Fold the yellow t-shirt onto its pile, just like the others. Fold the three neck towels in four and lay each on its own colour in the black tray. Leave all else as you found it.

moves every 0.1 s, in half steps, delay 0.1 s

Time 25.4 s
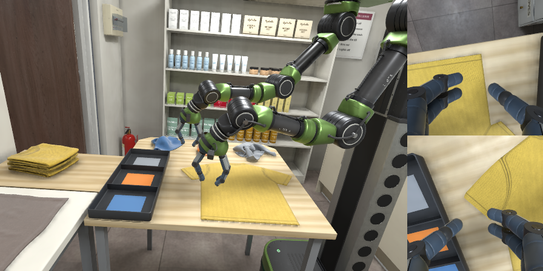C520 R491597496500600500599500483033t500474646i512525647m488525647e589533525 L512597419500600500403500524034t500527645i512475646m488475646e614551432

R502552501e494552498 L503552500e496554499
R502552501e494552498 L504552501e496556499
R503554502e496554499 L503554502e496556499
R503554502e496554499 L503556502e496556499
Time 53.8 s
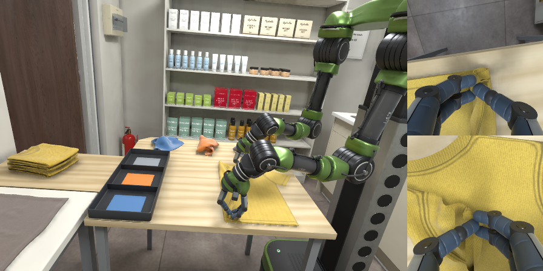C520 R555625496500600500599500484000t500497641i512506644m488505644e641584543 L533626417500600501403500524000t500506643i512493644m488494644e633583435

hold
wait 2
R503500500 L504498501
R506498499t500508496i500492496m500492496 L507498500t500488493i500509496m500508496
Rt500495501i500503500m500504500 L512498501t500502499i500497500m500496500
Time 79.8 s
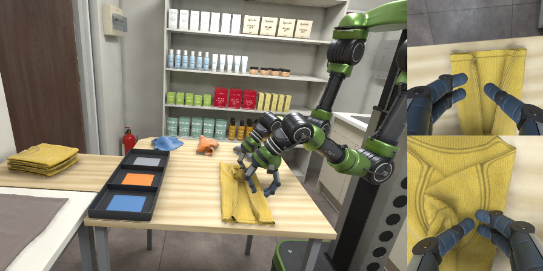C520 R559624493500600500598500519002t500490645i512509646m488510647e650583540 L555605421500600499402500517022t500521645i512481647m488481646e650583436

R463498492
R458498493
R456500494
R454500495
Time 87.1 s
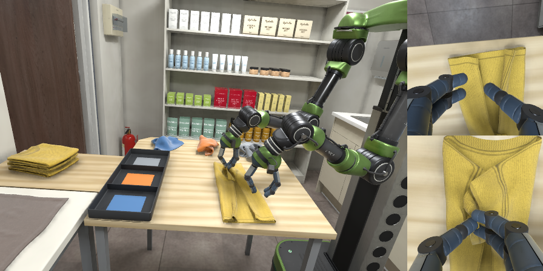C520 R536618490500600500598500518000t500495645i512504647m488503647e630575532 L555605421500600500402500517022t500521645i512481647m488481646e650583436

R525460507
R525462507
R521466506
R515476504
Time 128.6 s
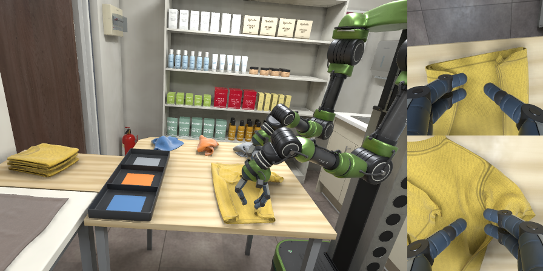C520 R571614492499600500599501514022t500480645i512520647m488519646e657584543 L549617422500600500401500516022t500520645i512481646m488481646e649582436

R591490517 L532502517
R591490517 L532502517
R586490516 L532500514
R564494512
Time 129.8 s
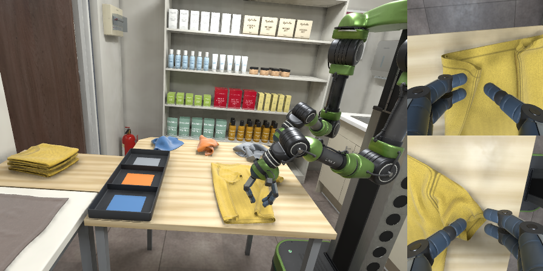C520 R593612496500600500599500514023t500479645i512520647m488520646e671585554 L556618426500600500401500516022t500520645i512481646m488481646e656584437

R505538484500504500500 L497514508498492499500
R505538486500504500500 L495514506
R505536486500504500500 L495514506499492502500
R505532491 L496514505
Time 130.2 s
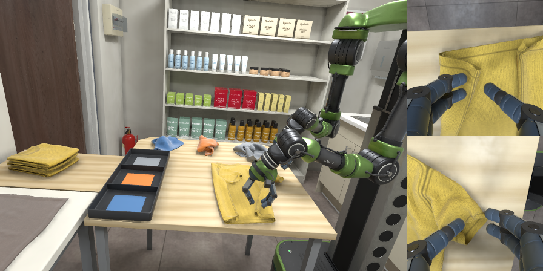C520 R594617494500600500599500512028t500477645i512522647m488522646e671585554 L556620426501600500401501513022t500520645i512481646m488481646e656584438

R502530497 L498514503
R501526498 L499514502
R501526498 L502516501500500500500
R503524500 L502516501
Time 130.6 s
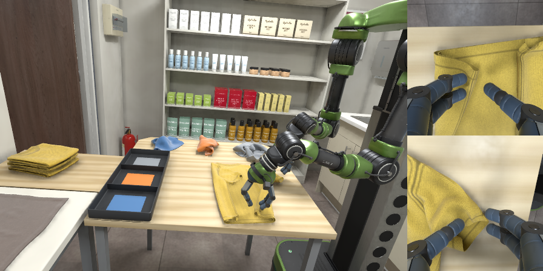C520 R594622492500600500599500511028t500477645i512522647m488522646e671585554 L555622427500600499401500510022t500520645i512481646m488481646e656584438

R503524500 L503516500
R502524501 L503514500
R502522501 L504514501
R502516501
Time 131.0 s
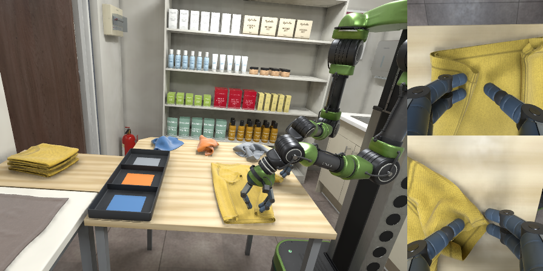C520 R594626492500600500599500511028t500477645i512522647m488522646e672585555 L555625427500600500401500511022t500520645i512481646m488481646e657584438

hold
hold
hold
Rt500503500i500495500m500496500 Lt500496500i500503500m500503500
Rt500504500 Li500504500m500504500
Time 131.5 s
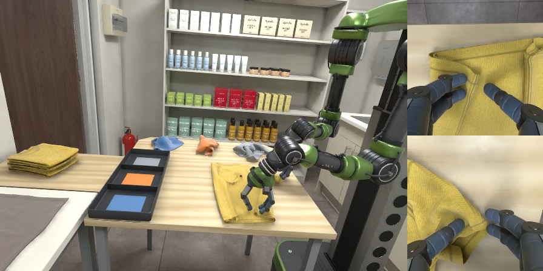C520 R594628492500600500599500511028t500477645i512522647m488522646e672585555 L555626427500600499401500511022t500520645i512481646m488481646e657584438

Rt500504500i500494500m500496500 L500500500t500496500i500504500m500504500
Rt500504500i500494499m500496500 Lt500495500i500504500m500504500
Rt500504500i500494499m500496500 Li500504500m500504500
Rt500504500i500495500m500496500 L502498501t500495500i500504500m500504500
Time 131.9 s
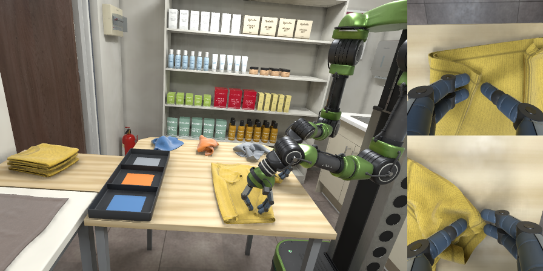C520 R594628492500600500599500511018t500481645i512515647m488518646e672585555 L555627427500600499401500511013t500515645i512485646m488485646e657584438

Rt500504500i500496500m500496500 Lt500495500i500504500m500504500
Rt500504500i500496500m500496500 Lt500495500i500504500m500504500
Rt500504500i500495500m500496500 Lt500495500i500504500m500504500
Rt500504500m500496500 Lt500495500i500505500m500505500
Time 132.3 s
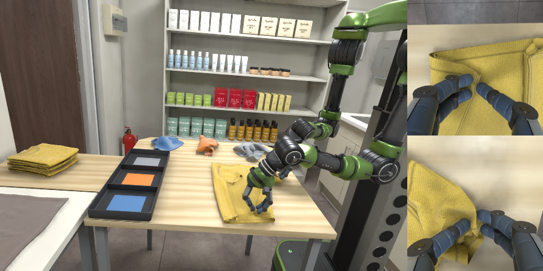C520 R594628492500600500599500511009t500486645i512510646m488513646e672585555 L555626427500600499401500511002t500509645i512489646m488490646e657584438

Rt500504500i500495500m500496500 L503500500t500495500i500505500m500505500
Rt500504500i500495500m500496500 Lt500495500i500505500m500505500
Rt500504500i500495500m500496500 L503502500i500506500m500506500
Rt500504500i500495500m500495500 Lt500498499i500507499m500507499
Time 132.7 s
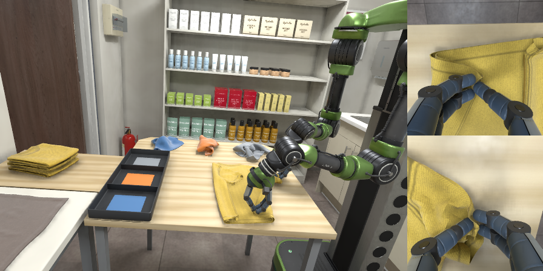C520 R594628492500600500599500511000t500490645i512505647m488509646e672585555 L555627427500600499401500511000t500506647i512492647m488493647e657584438

Rt500500501m500495500 Lt500494498i500505498m500504498
Rm500495500 Lt500489496i500507497m500507497
Rm500494500 Lt500487495i500508496m500507496
Rt500505498i500494497m500497498
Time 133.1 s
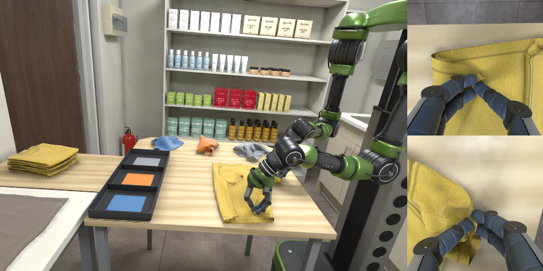C520 R594628492500600500599500511000t500490646i512504648m488505647e672585555 L555627427500600499401500511000t500506647i512494648m488495648e657584438

Rt500509496i500491496m500495497
Rm500495497
hold
Rt500509497 L502498501
Rt500512495i500489495m500492496 Lt500486493i500511495m500510496
R504500501t500519490i500483491m500486493 Lt500479488i500517491m500516492
Rt500526485i500478487m500481489 L501496498t500472483i500523488m500522489
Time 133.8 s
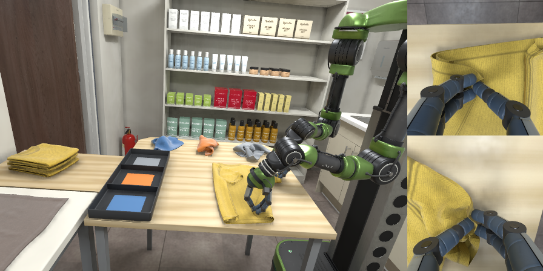C520 R594628492500600500599500511000t500491646i512503648m488504647e672585555 L555627427500600499401500511000t500505647i512493648m488495647e657584438

R503498502i500477487 Lt500473483m500521489
R502494501m500481490 L502494497t500473483
R497486500 L505488496m500520489
R494478501 L509482495
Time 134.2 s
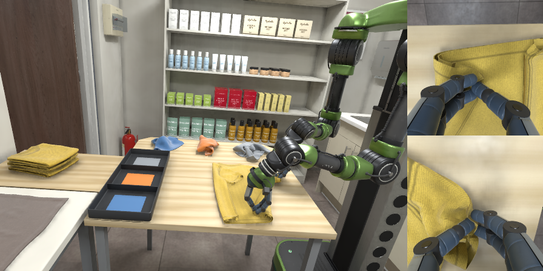C520 R594628492500600500599500511000t500492645i512503647m488504646e672585555 L555627427500600500401500511000t500504646i512494648m488496647e657584438

R492474501 L513478493
R489470501i500478488 L515478494
R479464501 L516480492
R468456503 L516482492
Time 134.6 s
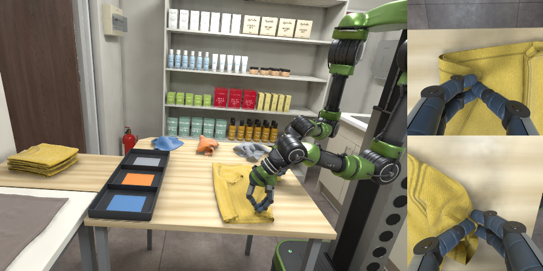C520 R593624492500600500599500511000t500492645i512503647m488504646e671585554 L557624426500600499401500511000t500504646i512494648m488497647e658584438

R459452504 L516484492
R455450506 L518486493
R454452507 L519488495
R454450507 L519486495
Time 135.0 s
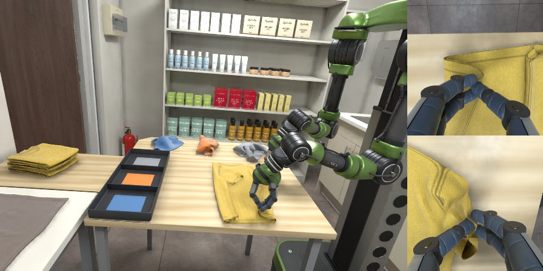C520 R587618493500600500599500511000t500492645i512503647m488504646e667585550 L559621424500600499401500511000t500504646i512494648m488497647e660584438

R455452506 L519486495
R458456505 L515486494
R469468504 L511490496
hold
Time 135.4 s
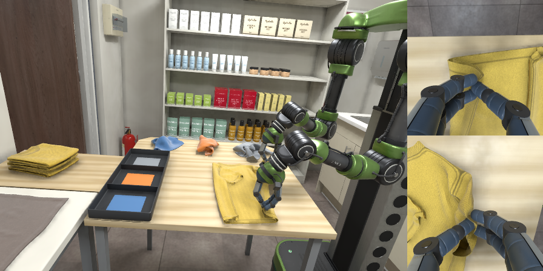C520 R580610494500600500599500511000t500492645i512503647m488504646e662584546 L562619423500600500401500511000t500504646i512494648m488497647e662584438

hold
L503496500
hold
hold
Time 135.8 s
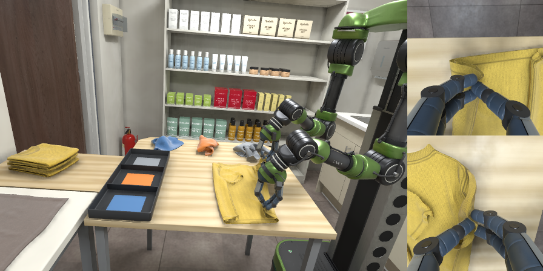C520 R578608494500600500599500511000t500492645i512503647m488504646e660584544 L562619423500600500401500511000t500504646i512494648m488497647e662584438

hold
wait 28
R489492501 L502500501
R476486502 L503500500
R466480504 L501500498
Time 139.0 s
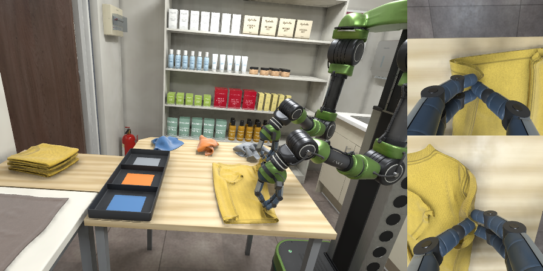C520 R577608494500600500599500511000t500492645i512503647m488504646e659584544 L562619423500600499401500511000t500504646i512494648m488497647e662584438

R462476504 L501500496
R460474507
R460472507 L500500497
R461474508 L500500497
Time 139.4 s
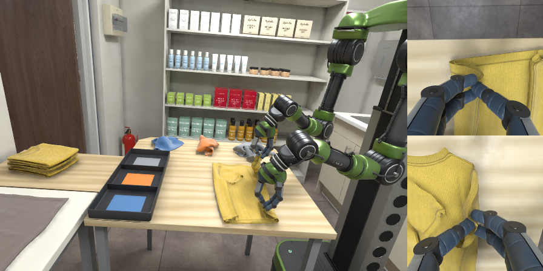C520 R571604494500600500599500511000t500492645i512503647m488504646e655583541 L562619422500600500401500511000t500504646i512494648m488497647e662584438

R461474508 L500502497
R461488508 L497502498
R461500505 L497504498
R462514506 L496504499
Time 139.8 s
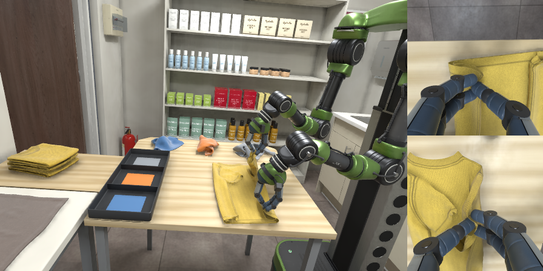C520 R565601495500600500599500511000t500492645i512503647m488504646e649582539 L562620422500600499401500511000t500504646i512494648m488497647e661584438

R464518505 L497504498
R465522503 L497504498
R464524505 L497506498
R464524505 L497508498
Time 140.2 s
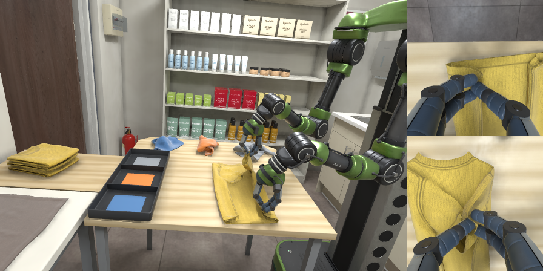C520 R559604496500600500599500511000t500492645i512503647m488504646e646581538 L561620421500600499401500511000t500504646i512494648m488497647e661584438

R465524503 L495508496
R468528503 L495508496
R470530502 L497508498
R473532502 L497508498
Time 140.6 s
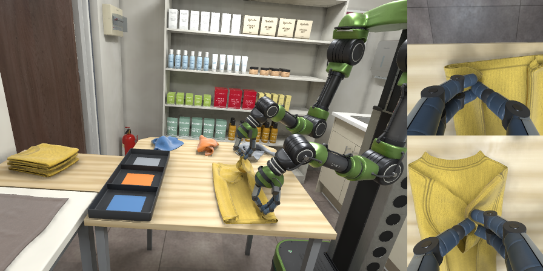C520 R553609496500600500599500511000t500492645i512503647m488504646e643580537 L560622421500600500401500511000t500504646i512494648m488497647e660584438

R475534503 L497508498
R476536504 L497508498
R476538504 L498508499
R475538503 L498508499
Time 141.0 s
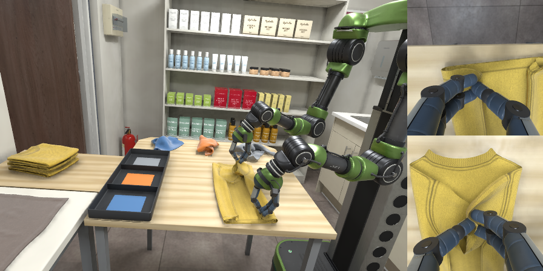C520 R549614497500600500599500511000t500492645i512503647m488504646e641580536 L559623420500600500401500511000t500504646i512494648m488497647e659584438

R475536503 L497508500
R479532504 L497508498
R485530503 L498510499
R489528504 L498510499
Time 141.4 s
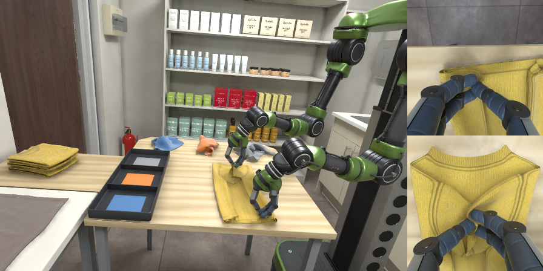C520 R545620497500600500599500511000t500492645i512503647m488504646e639579536 L558625420500600499401500511000t500504646i512494648m488497647e659584437

R492524504 L500510500
R495518504
hold
hold
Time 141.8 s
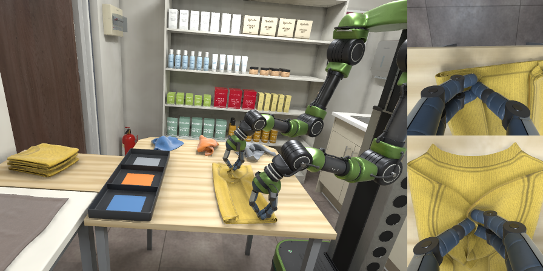C520 R543624497500600500599500511000t500492645i512503647m488504646e638579536 L558627420500600499401500511000t500504646i512494648m488497647e659584437

hold
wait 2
R497498500t500523487i500480489m500483491 L500498503t500476485i500520489m500518490
R492498501t500511494i500493495m500495496 Lt500490492i500508494m500506495
R487496500t500495499i500509498m500509499 L498496503t500508498i500493498m500491499
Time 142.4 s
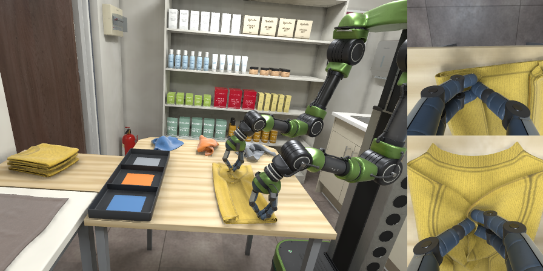C520 R543624497500600500599500511000t500492645i512503647m488504646e638579536 L558627420500600499401500511000t500504646i512494647m488496647e659584437

R484496501t500488500i500516499m500515500 L496496502t500515500i500487500m500486500
R483492499t500486502i500516500m500515501 L494492501t500517501i500486501m500484501
R480490500t500491501i500511501m500510501 L494488501t500511501i500491501m500490501
R478488499t500497501i500504501m500503501 L494484501t500504500
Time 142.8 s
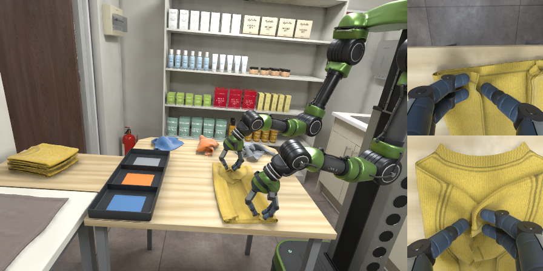C520 R540624497500600500599500511020t500481645i512517646m488518646e636578535 L557626420500600499401500511019t500519645i512482647m488483646e658584437

R478484499 L494480501m500499500
R484474501t500501500 L498468503
R493462502i500499500 L501456508
R501452506 L504444511i500501500
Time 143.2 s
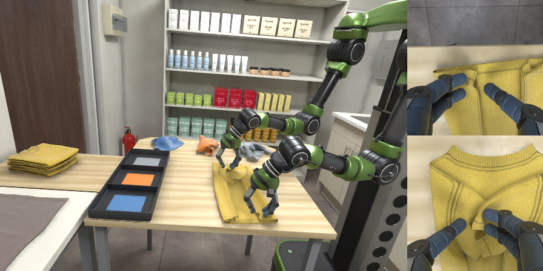C520 R537621497500600500599500511023t500480646i512520647m488519647e633577534 L556623420500600500401500511023t500521645i512480647m488481646e657584437

R510444507 L507438513
R533428516 L519422515
R561412522 L533408520
R585400530 L544394524
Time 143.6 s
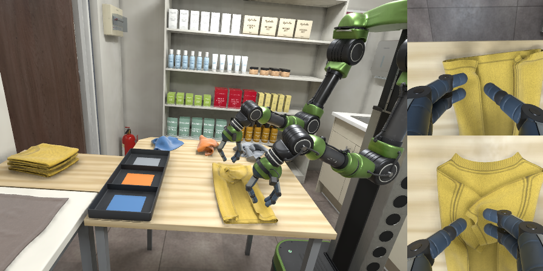C520 R539612498500600500599500511022t500480645i512519647m488519647e633577534 L558613422500600499401500511022t500521645i512481647m488481646e656584437

R591400532 L549394528
R572426525 L540418521
hold
R518482506
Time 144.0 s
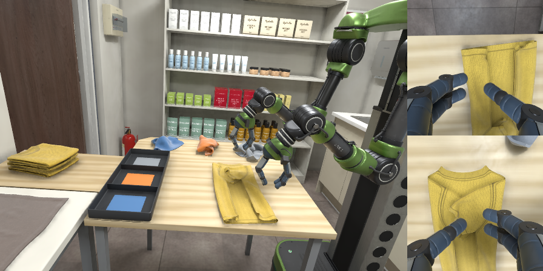C520 R551598502499600500599501511022t500480645i512519647m488519647e639579537 L564598425499600499401499511022t500521645i512481647m488481646e656584437

L502494501
hold
R503498502
hold
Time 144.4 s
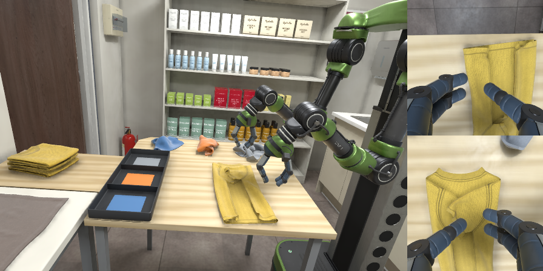C520 R552597503500600500599500511022t500480645i512519647m488519647e640580537 L564597425500600499401500511022t500521645i512481647m488481646e656584437

B498495501
B495485502
B492474504
B490464505
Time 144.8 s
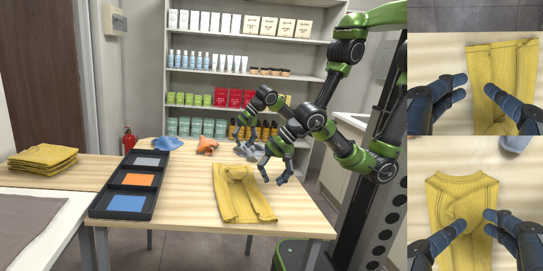C520 R553597505500600501599500512022t500480645i512519647m488519647e641580540 L566597428500600500401500510022t500521645i512481647m488481646e657584440

B487455506
B484447507
B482442508
B482438509
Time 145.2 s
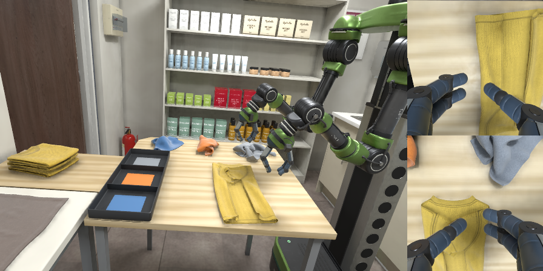C520 R558597524500600500599500513022t500480645i512519647m488519647e645580557 L573597447500600500400500508022t500521645i512481647m488481646e663584458

B481435510
B481434510
B481436509
B482439508
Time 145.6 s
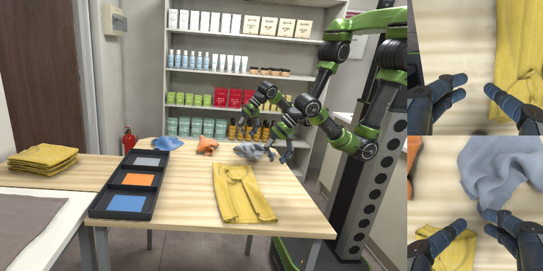C520 R565597548500600500599500516022t500480645i512519647m488519647e650580583 L582597471500600500400500505022t500521645i512481647m488481646e671584484

B483444508
B485450507
B487458506
B490467505
